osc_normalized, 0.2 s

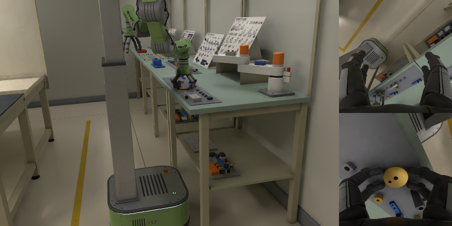R 281 121 783, 0 0 -100, -84 55 0, 48, tips 18 -32 131, 18 32 131, -18 32 130, -18 -32 131. L 22 539 992, 0 0 -100, 68 73 0, 126, tips 18 74 147, 18 -74 147, -18 -74 147, -18 74 147. Base. Camera -138 -1568 1196, 18 94 -30, 98 -20 -4

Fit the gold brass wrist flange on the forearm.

[-0.001, -0.002, -0.013, 0.000, 0.000, 0.000, 0.23, 0.000, 0.000, 0.000, 0.000, 0.000, 0.000, 0.000, 0.000, 0.000, 0.000, 0.000, 0.000, 0.000, 0.000, 0.000, 0.000, 0.000, 0.000, -1.00, 0.000, 0.000, 0.000, 0.000, 0.000, 0.000, 0.000, 0.000, 0.000, 0.000, 0.000, 0.000, 0.000, 0.000, 0.000]
